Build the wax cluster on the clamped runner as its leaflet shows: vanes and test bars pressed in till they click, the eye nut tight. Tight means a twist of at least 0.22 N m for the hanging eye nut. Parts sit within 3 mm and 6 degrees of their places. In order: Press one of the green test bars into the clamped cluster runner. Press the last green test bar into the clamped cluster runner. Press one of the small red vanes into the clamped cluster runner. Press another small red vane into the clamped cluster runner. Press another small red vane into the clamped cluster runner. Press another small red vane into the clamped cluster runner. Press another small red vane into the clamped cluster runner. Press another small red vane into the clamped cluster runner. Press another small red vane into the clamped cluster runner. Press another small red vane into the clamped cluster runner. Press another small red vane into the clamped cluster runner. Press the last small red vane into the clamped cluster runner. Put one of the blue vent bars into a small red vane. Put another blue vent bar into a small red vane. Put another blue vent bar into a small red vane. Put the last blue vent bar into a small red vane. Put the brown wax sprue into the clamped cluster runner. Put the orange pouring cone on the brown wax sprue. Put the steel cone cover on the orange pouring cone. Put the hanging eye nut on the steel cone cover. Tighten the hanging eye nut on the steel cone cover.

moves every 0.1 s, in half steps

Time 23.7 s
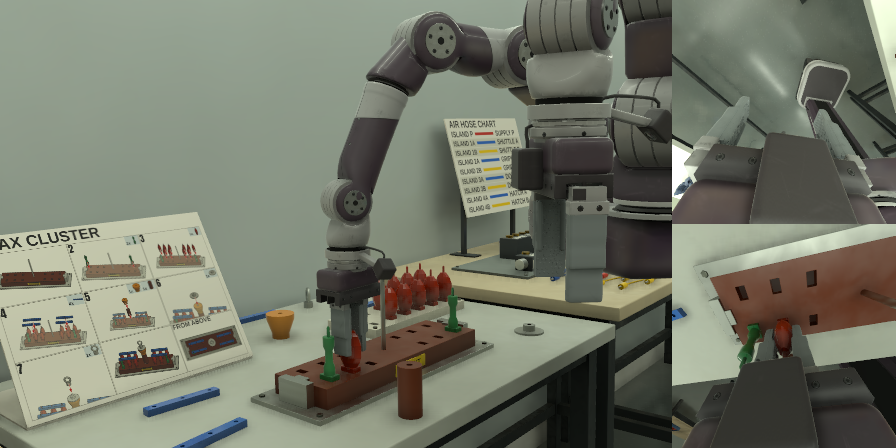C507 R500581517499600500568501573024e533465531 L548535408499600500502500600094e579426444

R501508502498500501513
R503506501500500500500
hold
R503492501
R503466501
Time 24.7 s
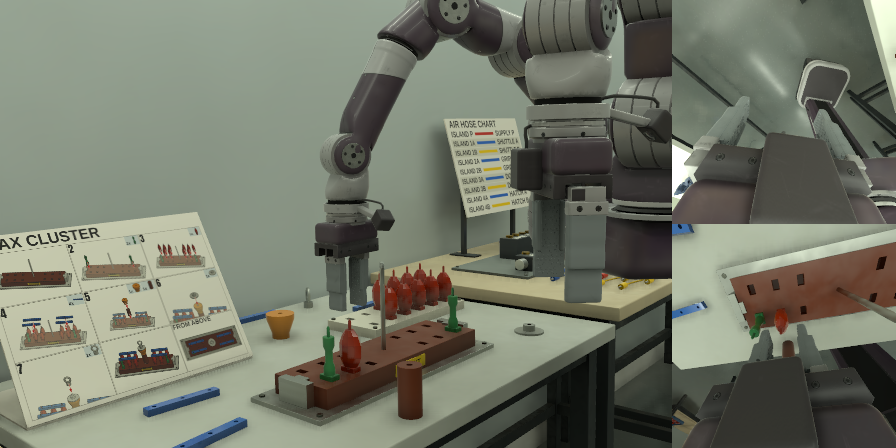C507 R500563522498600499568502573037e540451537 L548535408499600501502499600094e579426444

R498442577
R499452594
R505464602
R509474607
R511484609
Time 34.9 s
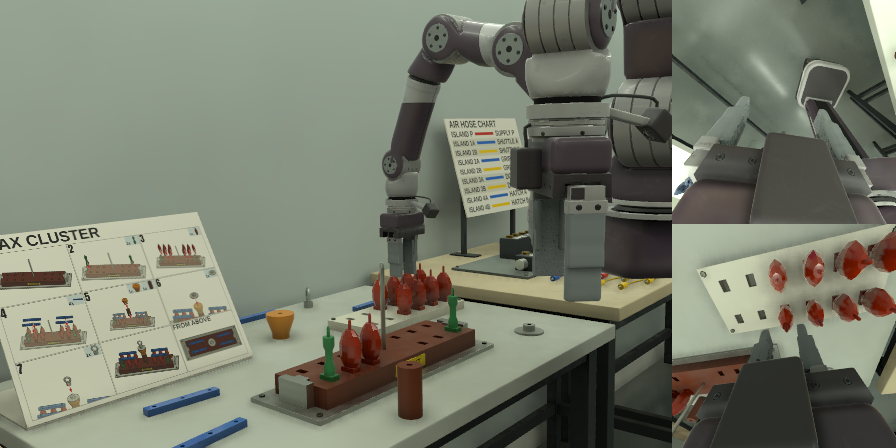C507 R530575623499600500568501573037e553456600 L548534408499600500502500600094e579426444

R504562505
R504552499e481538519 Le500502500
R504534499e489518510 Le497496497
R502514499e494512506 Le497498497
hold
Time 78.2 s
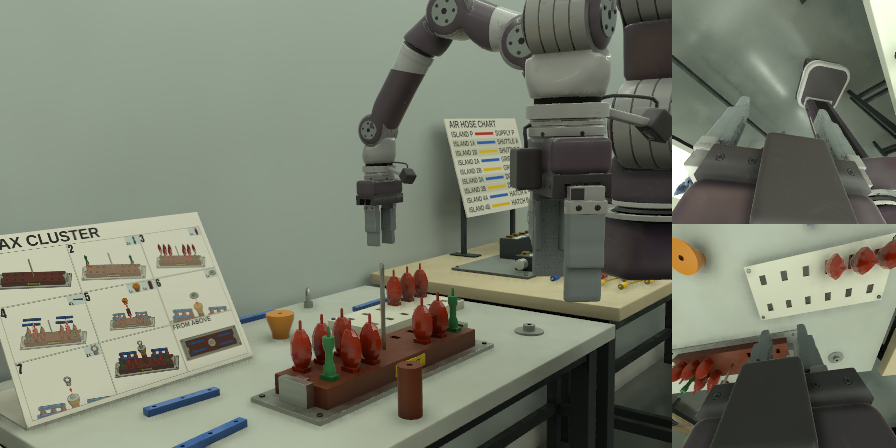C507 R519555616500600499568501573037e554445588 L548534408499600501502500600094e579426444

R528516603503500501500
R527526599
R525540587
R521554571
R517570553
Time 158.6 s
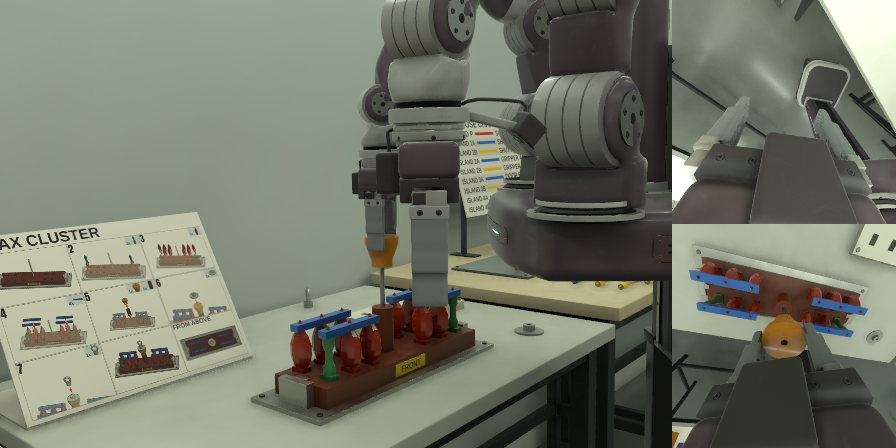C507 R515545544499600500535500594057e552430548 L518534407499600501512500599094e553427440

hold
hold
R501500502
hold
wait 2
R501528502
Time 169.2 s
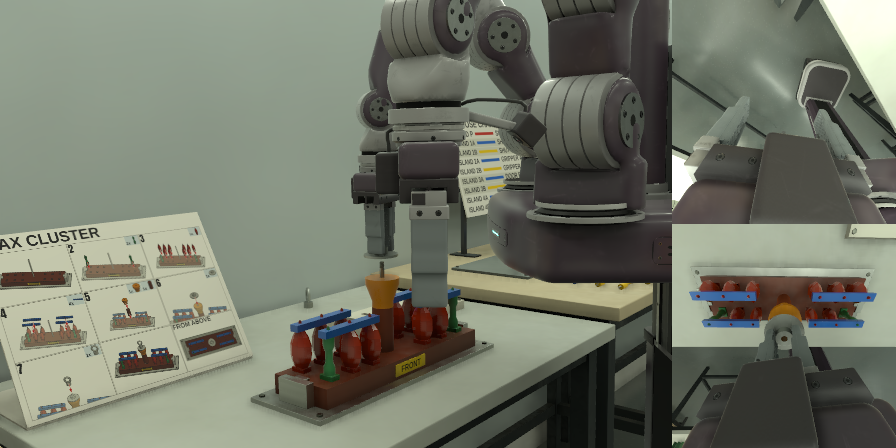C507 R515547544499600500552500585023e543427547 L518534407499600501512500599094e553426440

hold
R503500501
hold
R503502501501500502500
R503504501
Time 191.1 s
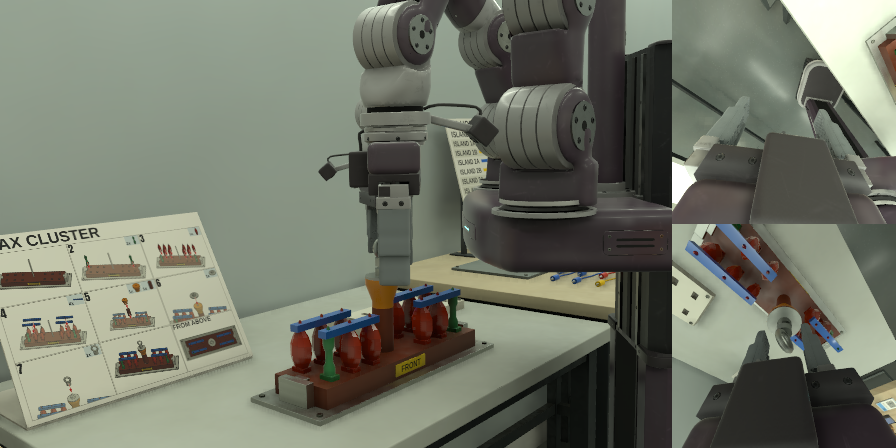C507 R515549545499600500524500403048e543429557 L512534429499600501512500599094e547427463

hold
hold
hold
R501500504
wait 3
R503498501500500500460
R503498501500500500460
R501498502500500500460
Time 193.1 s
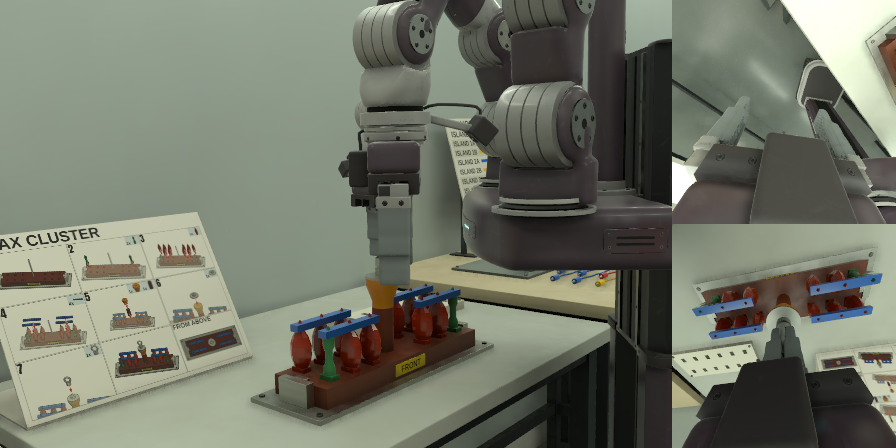C507 R515549544499600500426499433008e542429557 L512534429499600501512500599094e547427463

R503498503498610501500
R501498504498610501500
R501498504498608501500
R501498504498608501500
R501498504498608501500
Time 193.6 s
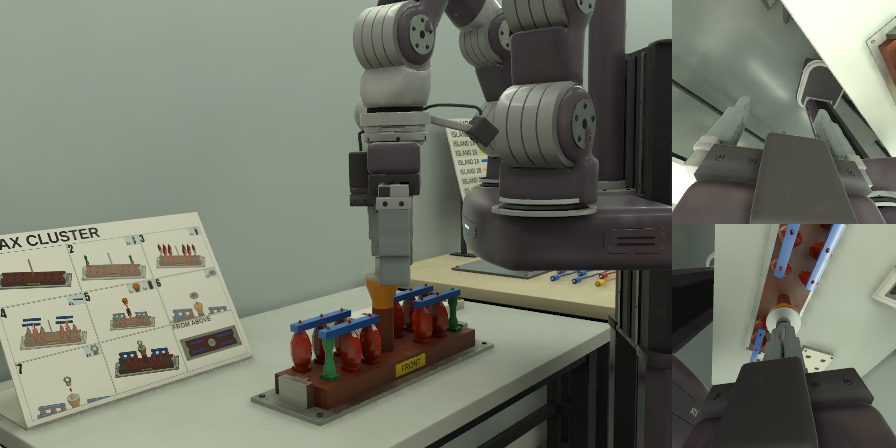C507 R515549545499600500405499531008e542429557 L512534429499600501512499599094e547427463

R501498504498608501500
R501498504499610503500
R501498504499610503500
R501498504499608503500
R501498504499608503500
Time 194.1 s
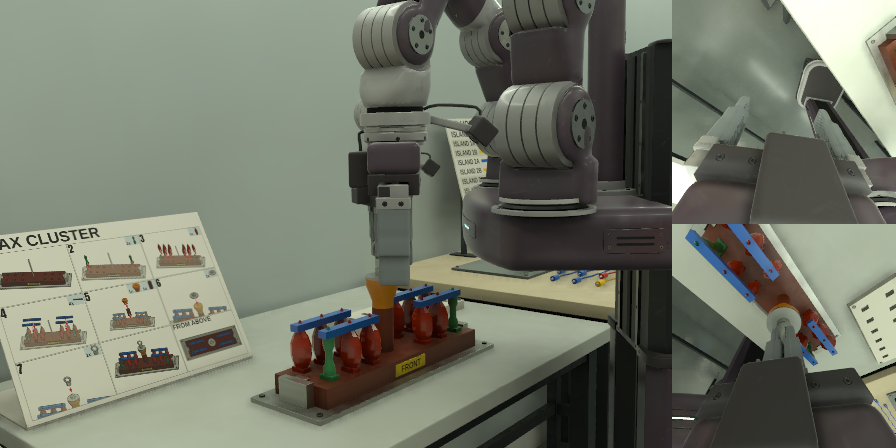C507 R515549544500600500478500598008e542429557 L512534429499600501512500599094e547427463

R499498504499610503500
R499498504501610502500
R499498504501608502500
R499498504501608502500
R500498506501610502500
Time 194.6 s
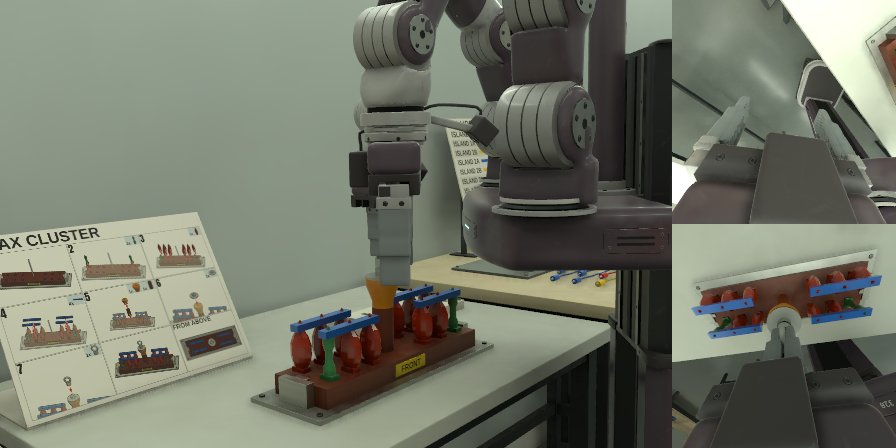C507 R515549544500600499573501568008e542429557 L512534429499600501512500599094e547427463

R500498506501610502500
R502498506501608502500
R502498506501608502500
R502498506503608501500
R502498506502610499500
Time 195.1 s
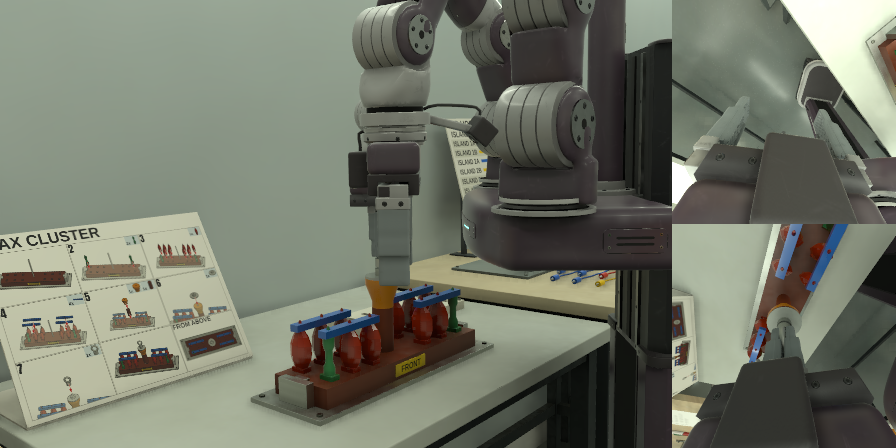C507 R515549544499600499596501471008e543429558 L512534429499600501512500599094e547427463

R502498506500610500500
R502498506502584499500
R502496506502538499500
hold
hold
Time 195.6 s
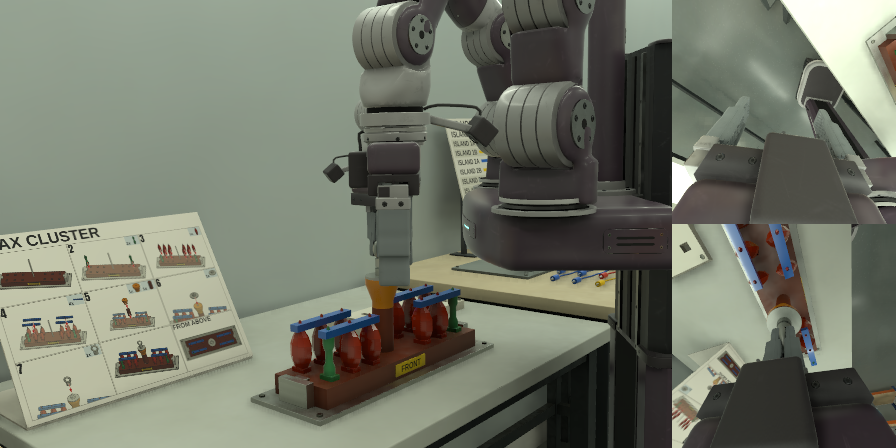C507 R515549544499600499563500422008e543429558 L512534429499600501512499599094e547427463

R502496506500500500540
hold
hold
hold
R502500499502492499500
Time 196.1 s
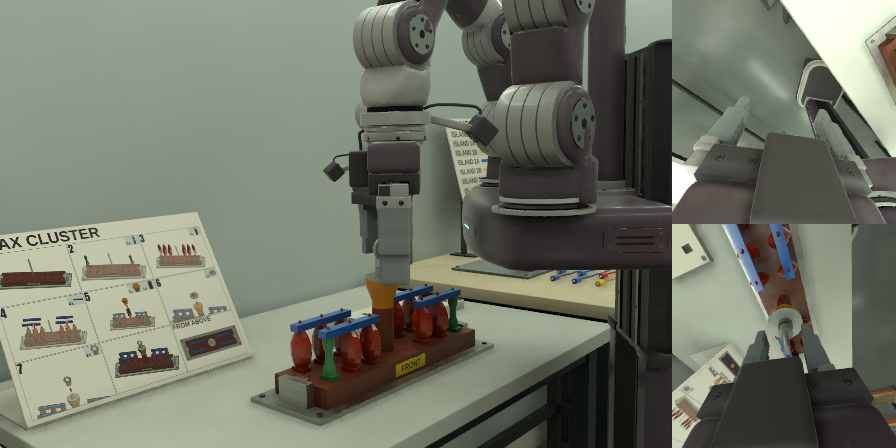C507 R515548545499600499563500422048e543429558 L512534429499600501512500599094e547427462

R502500499502454499500
R501500502500412500500
R501498504500394500500
R501498502500392500500
R503500501500392500500
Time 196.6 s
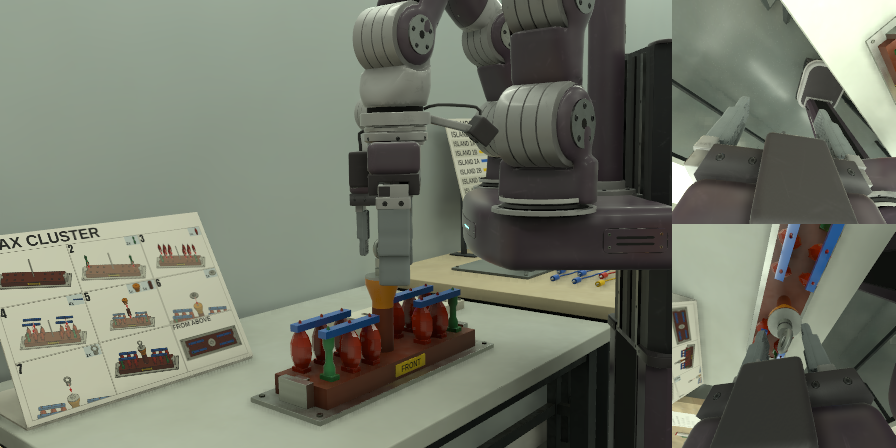C507 R515549545499600500599501487048e543429558 L512534429499600501512500599094e547427462

R503500501500392500500
R501498502500392500500
R501498502500392500500
R501498502500390500500
R501500502500390500500
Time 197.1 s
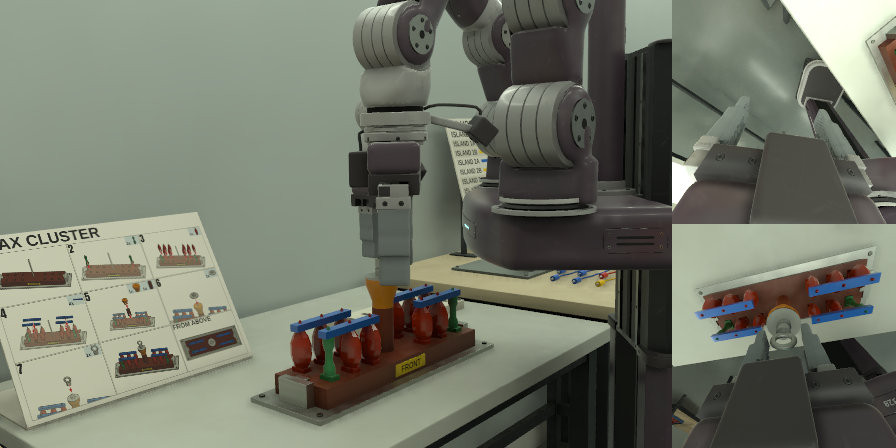C507 R515549545498600500561501579048e543429558 L512534429499600501512500599094e547427462

R501500502500392500500
R503498501502392499500
R503498501502392499500
R501500502500392500500
R501500502500392500500
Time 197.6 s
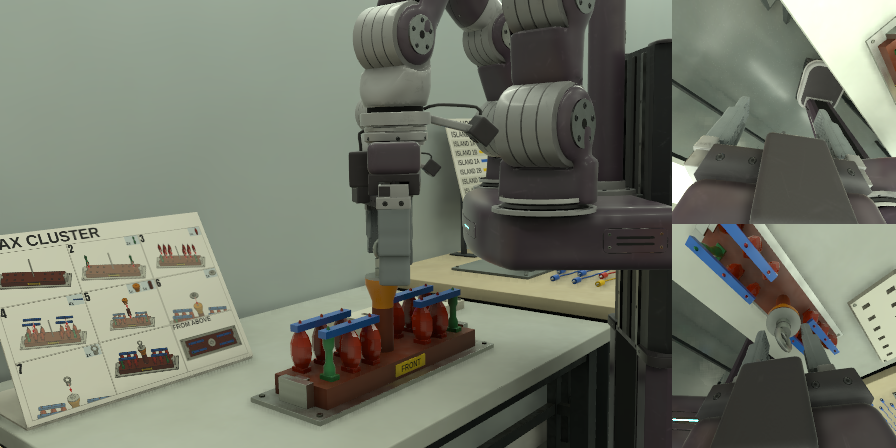C507 R515549545498600500462500593048e543429558 L512534429499600501512500599094e547427462

R501498502502392499500
R501498502502392499500
R503500501500392500500
R503500503500392500500
R501498504500390500500
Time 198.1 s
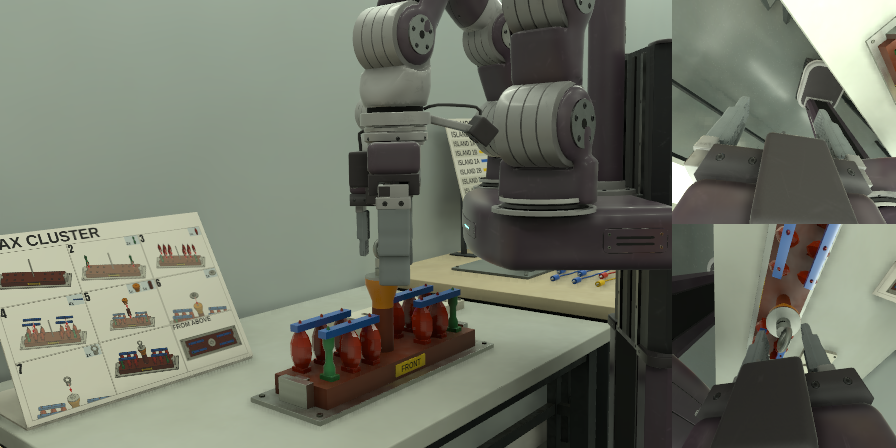C507 R515549545499600500401499514048e543429558 L512534429499600501512500599094e547427462

R501498502500390500500
R503500501500392500500
R503500501500392500500
R501498502500392500500
R501498502500392500500
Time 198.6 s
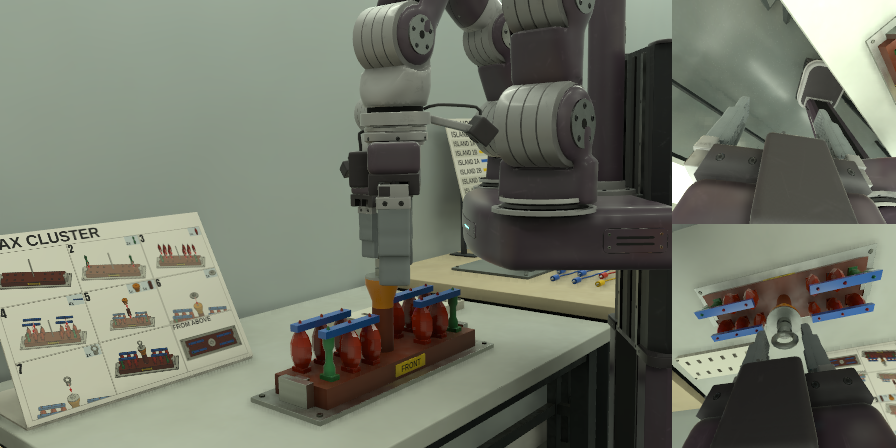C507 R515549545499600500438499421048e543429558 L512534429499600501512500599094e547427462

R501500502501392502500
R503500501501392502500
R503498501500400500500
R501498502500438500500
R501498502500478500500
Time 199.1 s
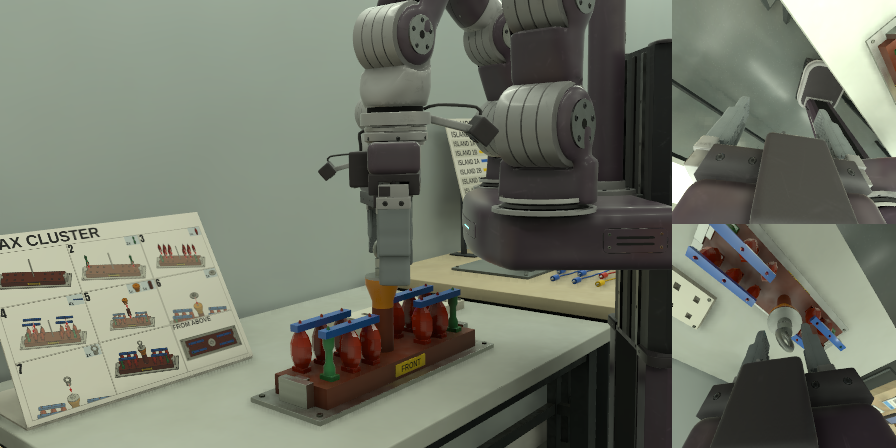C507 R515549545499600500522500402048e544430558 L512534429499600501512500599094e547427462

hold
hold
R501500502500502500460
R501500502500502500460
R503500501500500500460
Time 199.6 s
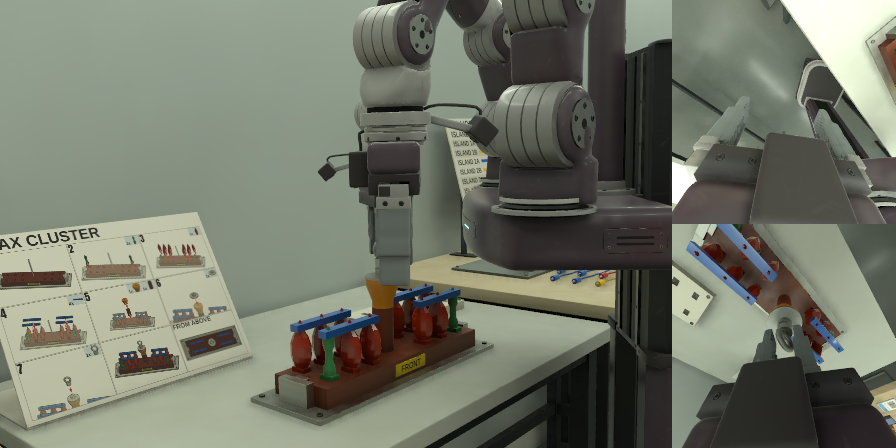C507 R515549544499600500523500403013e543430558 L512534429499600501512500599094e547427462

R504500505500500500487
R504500505500508500500
R504500505500546500500
R504500505500588500500
R504500505500606500500
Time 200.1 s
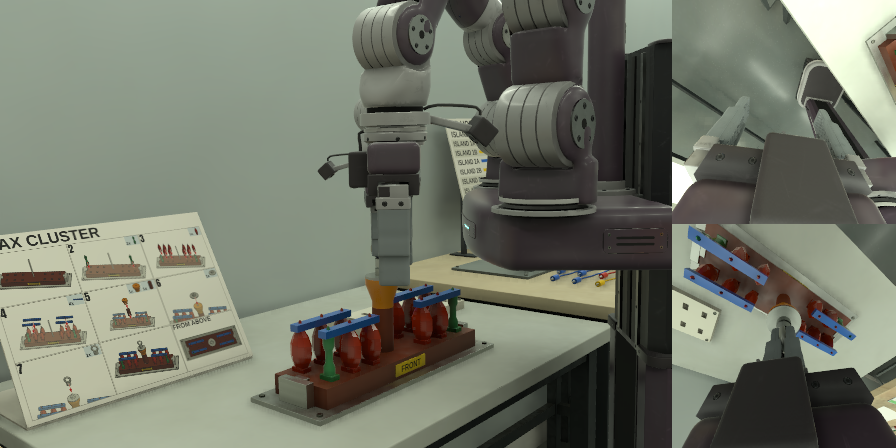C507 R515549544499600500490500401008e544430558 L512534429499600501512500599094e547427462

R506500504500610500500
R505500502500610500500
R505498502500610500500e497496499
R505498502500610500500
R503498503500610500500
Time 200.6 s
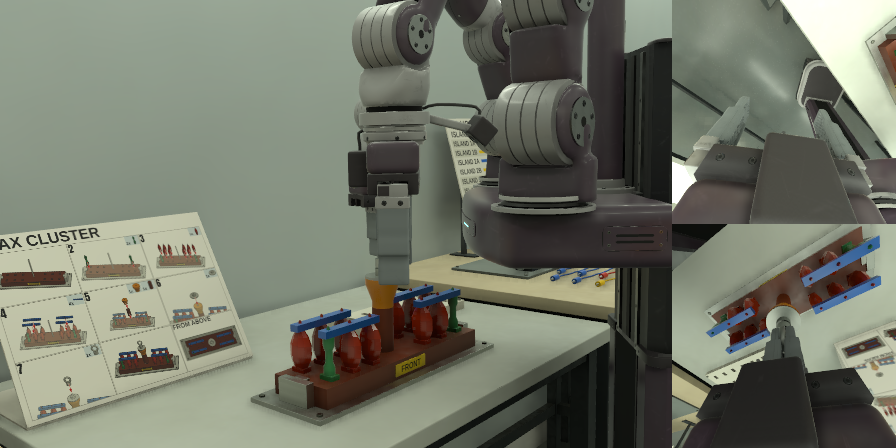C507 R515549545499600500409499459008e543429558 L512534429499600501512500599094e547426462

R503498501498610501500
R503498501498610501500
R503498501498610501500
R501498502498608501500
R501498502498608501500
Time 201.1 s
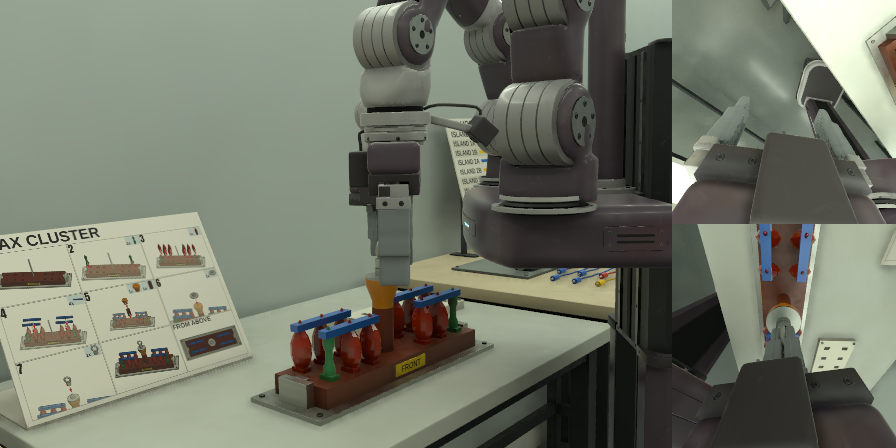C507 R515549545499600500419499558008e543429558 L512534429499600501512500599094e547426462

R501498502499610503500
R499498503499610503500
R499498503499608503500
R499498503499608503500
R499498504499610503500
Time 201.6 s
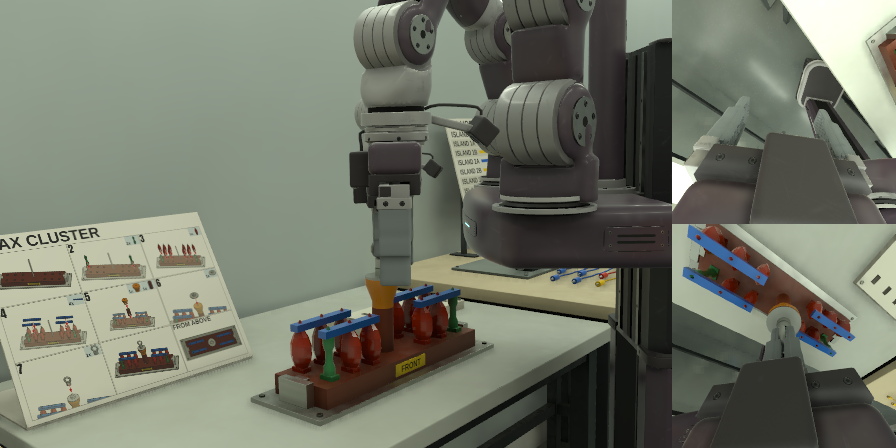C507 R516549544500600500510500600008e543430558 L512534429499600501512500599094e547426462

R498498505501608502500
R498498505501608502500
R498498507501608502500
R498498507501610502500
R500498506501608502500
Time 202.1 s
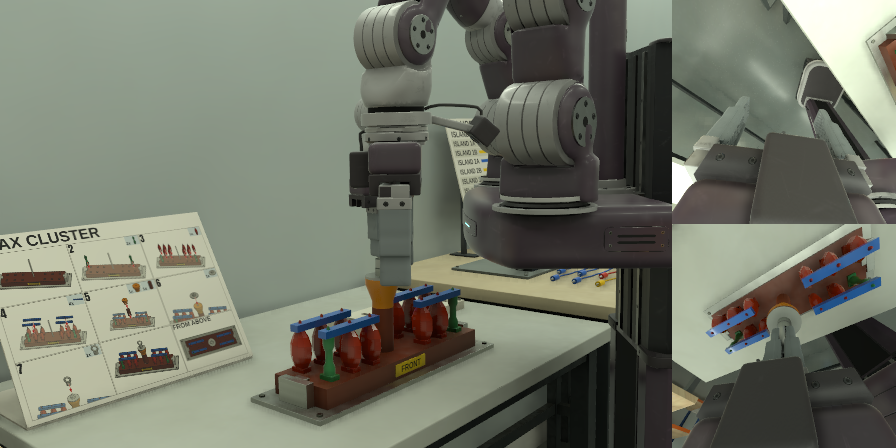C507 R515549544499600499591501542008e543430558 L512534429499600501512499599094e547426462

R500498506501608502500
R501498508501608502500
R501498508501608502500
R503498508500608500500
R503498508500602500500
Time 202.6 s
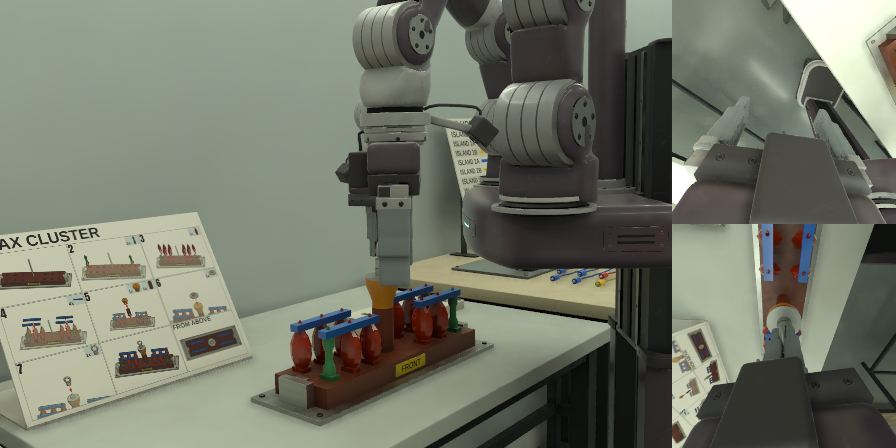C507 R515549544499600499582501443008e543430558 L512535429499600501512499599094e547426462

R503498508500562500500
R505498507500522500500
hold
hold
R505498507500498500540
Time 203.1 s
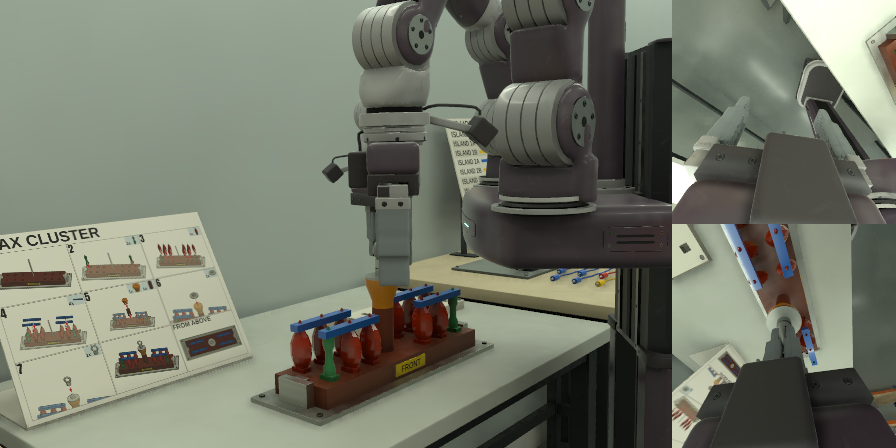C507 R515549544499600499562500422008e544430558 L512535429499600501512499599094e547426462

hold
hold
R501498502
R500498500500492500500
R500498500500454500500
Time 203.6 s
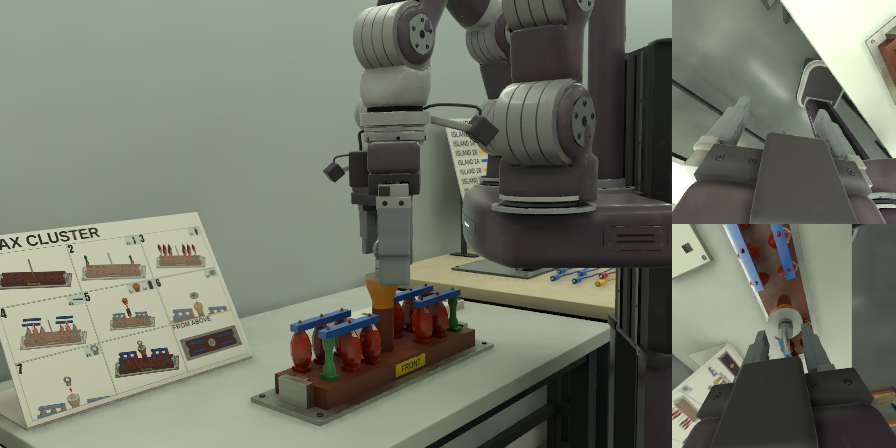C507 R515549545499600499564500423048e544430558 L512534429499600501512500599094e547426462

R503500501500412500500
R503500501500394500500
R501498502501392502500
R501498502500392500500
R503500501500390500500
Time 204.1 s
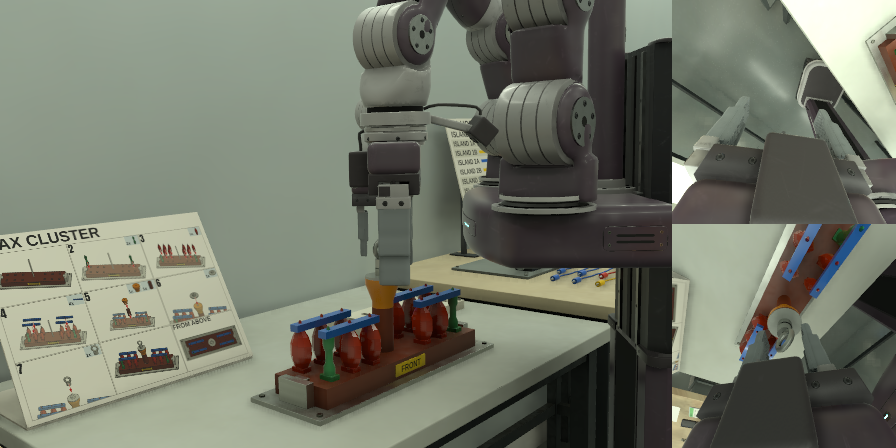C507 R515549545499600500600501508048e544430558 L512534429499600501512500599094e547426462

R501500502500392500500
R501498502500392500500
R501498502500392500500
R503498501502392499500
R503500501502392499500
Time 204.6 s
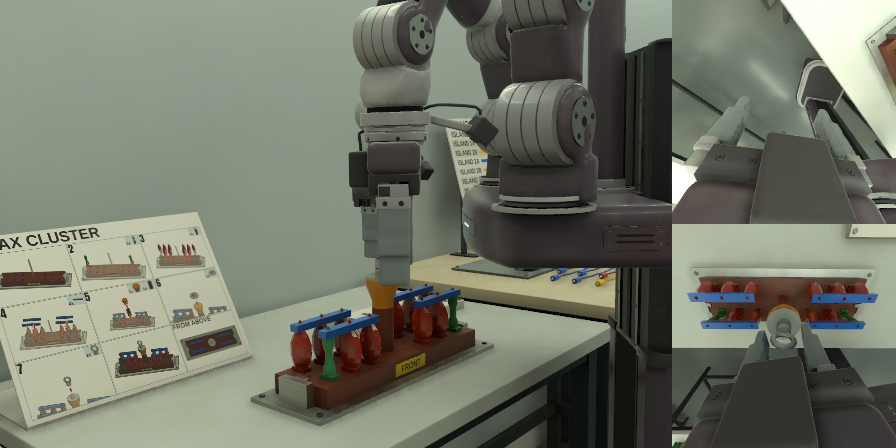C507 R515549545499600500543501590048e544430558 L512534429499600501512500599094e547426462

R501500502500392500500
R501498502500390500500
R501498502500390500500
R501500502500392500500
R501500502500392500500
